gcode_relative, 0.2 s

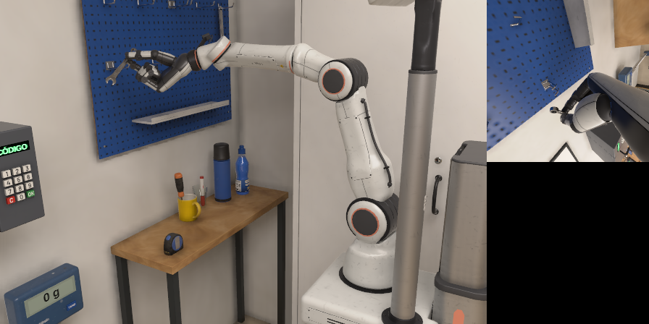R 834 58 671, 73 59 36, 50 -9 -86, 0, tips 20 55 176, 25 73 178, 9 64 90, -15 61 79, -31 59 72. Camera -260 1112 762, 52 -81 -28, -84 -54 -2

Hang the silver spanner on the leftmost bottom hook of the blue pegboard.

G91 G1 X27.2 Y0.1 Z-6.2 A0.5 B-0.3 C3.7 S0.2
